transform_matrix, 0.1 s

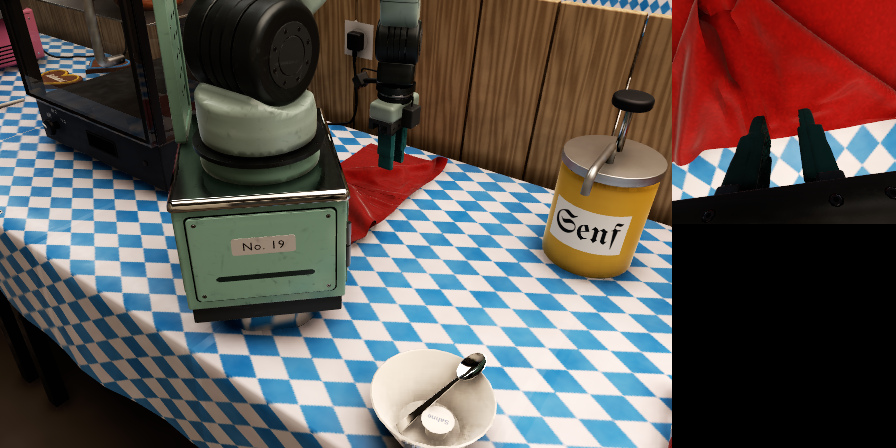R 247 263 72, 0 0 -100, 71 71 0, 28. Camera -2 -694 573, 12 82 -55, 99 -14 0
matrix: -0.705 0.709 -0.003 0.247 0.709 0.705 0.004 0.263 0.005 0.001 -1.000 0.072; gripper: 0.028

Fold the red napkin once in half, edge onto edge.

matrix: -0.712 0.702 -0.003 0.246 0.702 0.712 0.004 0.263 0.005 0.000 -1.000 0.065
